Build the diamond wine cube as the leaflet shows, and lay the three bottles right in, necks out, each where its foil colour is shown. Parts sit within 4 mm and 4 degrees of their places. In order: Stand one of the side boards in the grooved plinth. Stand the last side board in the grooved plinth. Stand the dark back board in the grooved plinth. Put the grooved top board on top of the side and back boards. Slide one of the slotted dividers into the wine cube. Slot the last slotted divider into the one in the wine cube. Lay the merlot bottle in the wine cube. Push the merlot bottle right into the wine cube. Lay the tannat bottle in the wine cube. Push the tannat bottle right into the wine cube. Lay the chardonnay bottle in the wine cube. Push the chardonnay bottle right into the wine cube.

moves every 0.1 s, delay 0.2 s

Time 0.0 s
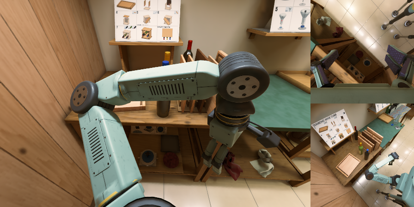C538 R554580300524597498426517435120e457550324

hold
R500497500
R500490500e500491500
R500483500e500482500
R500480500e500478500
R500482500e500480500
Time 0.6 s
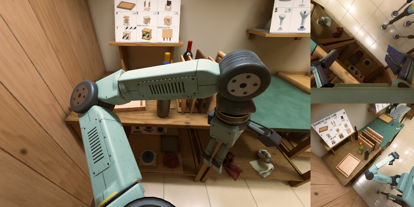C538 R554579300524597498426517435120e457551324

R500488500e500487500
hold
hold
hold
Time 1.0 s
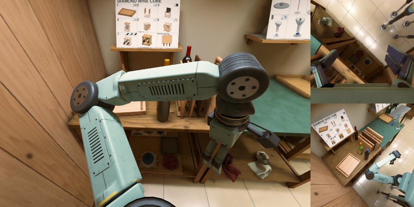C538 R554580300524597498426517435120e457551324

hold
R499495507500495499460
R498489516500490498460
R497485523499486497460
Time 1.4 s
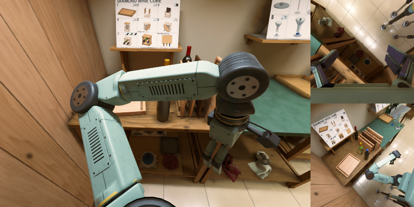C538 R554580300524597498426517435120e457550324

R497483527499483496460
R497483530499481496460
R497483530499481496460
R497485530499481496460
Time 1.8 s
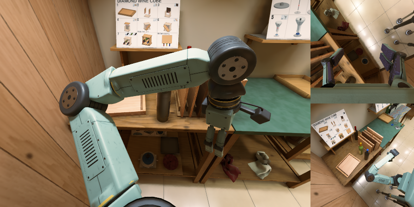C538 R553573310529596502443519420093e453549320

R496487530500481496460
R496488530500481497460
R497489531499481497465
R497491531499480497500
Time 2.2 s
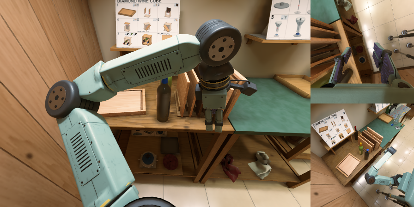C538 R552567323533594510470520407056e449545316

R496493531499481497500
R496493531499481496500
R496493531499481496500e501502502
R496494531499481496500e505507508
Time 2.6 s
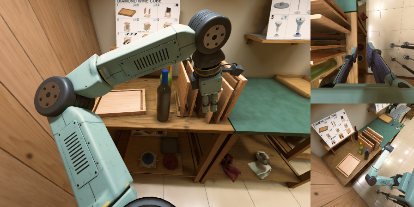C538 R550563337533593517499519402026e448541313

R497495531499481497500e505502505
R496494531499481497500
R496492531500481496500
R496492531499481496500e508501507
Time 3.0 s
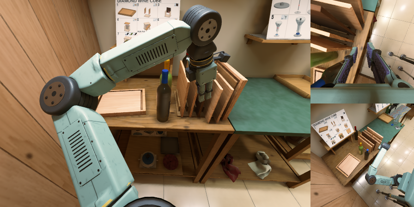C538 R548560351532592524528515405026e449542314

R496492532499481496500e510505511
R497493532499481496500e510499507
R496492531499481497500e511492503
R496492531499481497500e514500509
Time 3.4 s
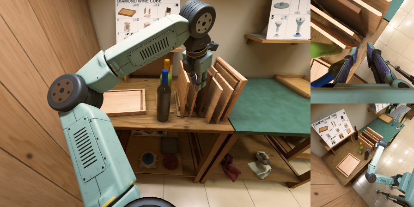C538 R547557365529590531554511417026e452542316

R496493532498481497500e515503511
R496495533498481497500e515498508
R496494532499481497500e515492505
R497495530500480497500e515492504
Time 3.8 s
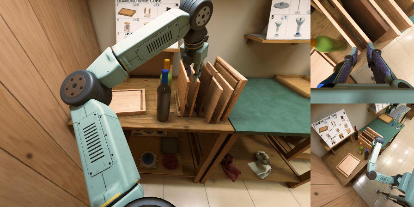C538 R545554376525590535573506432026e458541320

R497498530500481498500
R496500530499481498500
R496500530499481498500
R497500530500481499500e523503511
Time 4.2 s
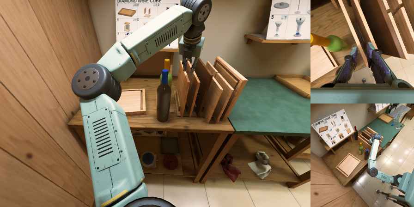C538 R543552392516590540591501459026e465538322

R497502528500482499500e523507513
R498504524500484499500e520504509
R498503519501487499500
R499500510501493500500
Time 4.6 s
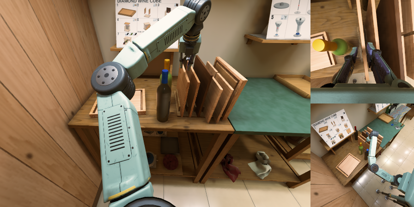C538 R541553404507591541599499486026e475538326

hold
hold
hold
hold
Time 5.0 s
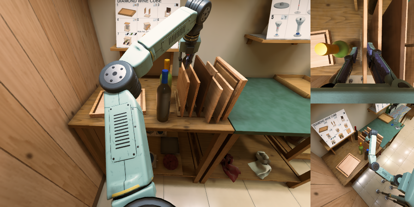C538 R541553408503591542600498495026e479538328

R504500497496500502500
R507501493492500505500
R509502490488499508500
R507503489486497509500
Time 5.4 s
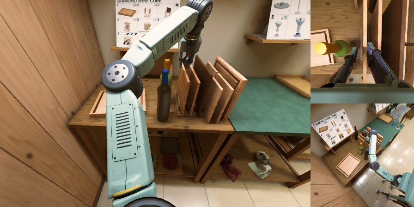C538 R542553407502592538600500495026e481538328

R505502490485495507500
R503502492485493505500
R501501498490493502500
R500499505498494500500
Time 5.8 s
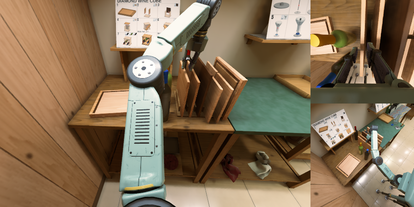C538 R545554403490598518599510499026e497535329

R499497511507497497500
R501495514514501495500
R498496512517505494500
R496498507517507494500
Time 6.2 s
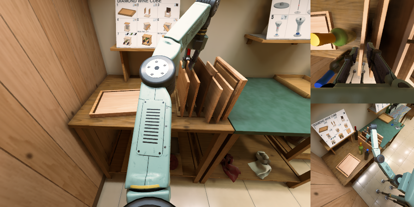C538 R545554406491598519600508506026e505535329

R493501502513507494500
R492502499509506495500
R494502499505503497500
R497501499502501498500
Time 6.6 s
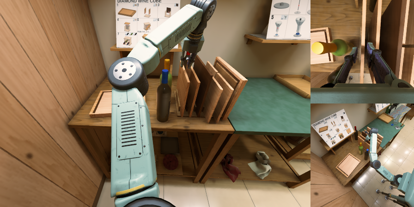C538 R543553408501592540600500497026e485536328

hold
hold
R503500497495500501500
R506499494490500503500
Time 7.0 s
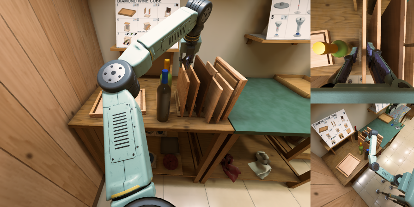C538 R542553408504590543600498496026e479537327

R509499491486500504500
R509500490484500505500
R508501488482499504500
R506502488483498503500
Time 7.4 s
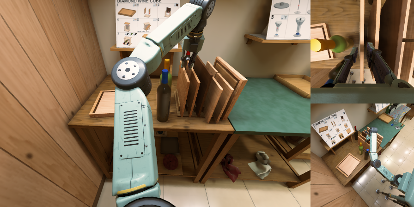C538 R544553405500596527600501496026e487536328

R503501493489498500500
R499500500497498498500
R495499509507498498500
R494497515515499498500
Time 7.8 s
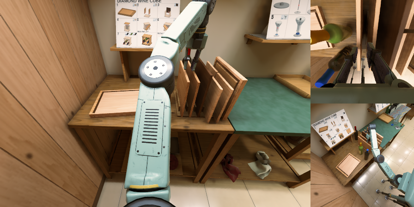C538 R546554401498600508600502497026e505535329

R493497514519501498500
R492499511519502498500
R493501506515502497500
R494502503512502498500
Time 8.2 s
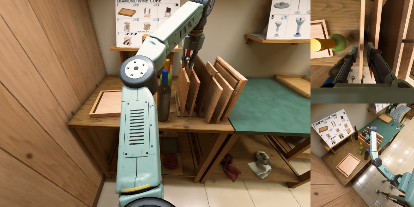C538 R544553407501596529600500498026e493535329

hold
R499501500502501499500
hold
hold
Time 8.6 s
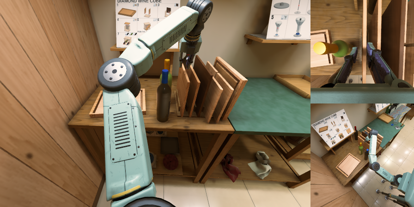C538 R542553408503591542600498496026e479536327

hold
R500509505
R501520510
R501531515
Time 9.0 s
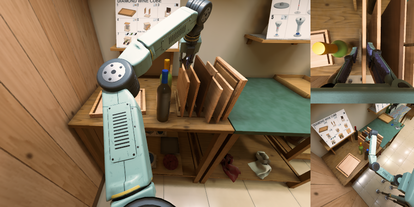C538 R542554408504591542600498495026e479536327

R502536517
R502537517
R502533515
R501530514
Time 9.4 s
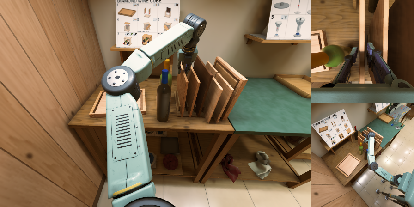C538 R542567414504591542600498495026e479542329

R500525511
R500517508
R500509504e500509503
R501504502
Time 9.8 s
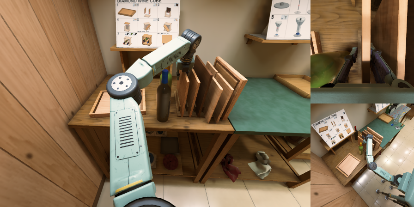C538 R543580420504591542600498495026e479549332

hold
R500500500
hold
R500500500500500500474
R500500500
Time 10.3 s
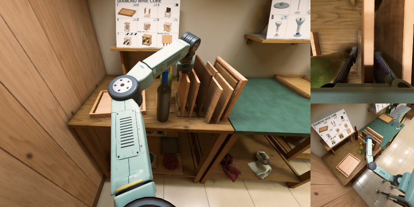C538 R543581421504591542600498495026e480551333

hold
hold
hold
hold
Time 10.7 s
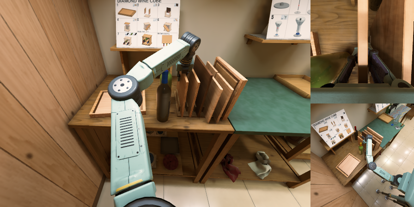C538 R543581421504591542600498495012e479551333

hold
hold
R500499500
R500493500
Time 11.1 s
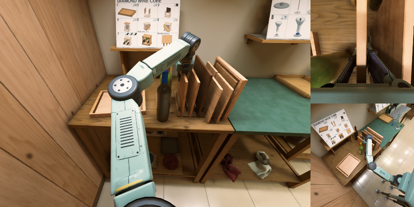C538 R543581421504591542600497496012e479551333

R500485500
R500475499
R500467499
R500471499
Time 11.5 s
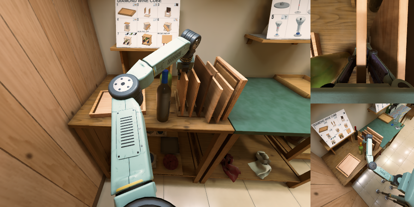C538 R543578421504591542600497495012e480550333

R500479499
R500490500
hold
hold
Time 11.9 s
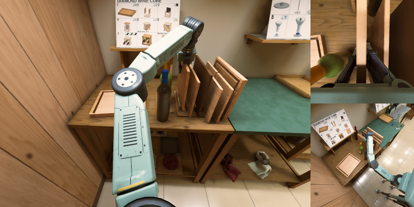C538 R543567421504591542600498495012e484545332

hold
R498485498502499499500
R496470496504498498500
R494455494506498497500
R493447494507498497500e497487492
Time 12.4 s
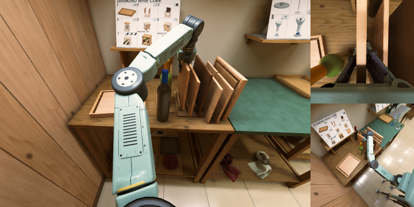C538 R543565420504590543600497496012e484543331

R491443494508498497500e499487493
R490444495508498498500e502486493
R489443495508498499500e504485491
R490445494508498500500e506484490
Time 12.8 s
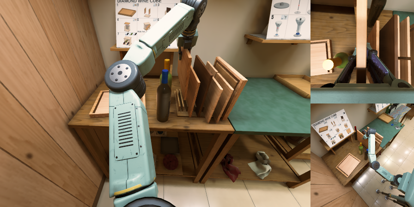C538 R540544418507585552600493498012e483537328

R488445495509498501500e508483491
R487446496509498502500e510483490
R483446496510498502500e508485491
R479447495511498502500e503486490
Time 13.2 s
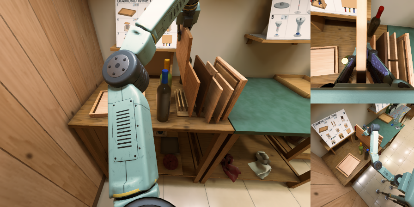C538 R535521416506578563600493500012e485530324

R471452496512498502500e493490490
R464460497512497502500e482497492
R456473497513497501500e466511498
R451486497514497501500e451523499
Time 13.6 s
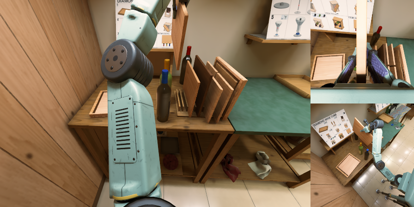C538 R525499415502567574600496502012e486524320

R445498499515497501500e442531497
R445506500514498500500
R446511500513498499500
R446512501513497499500
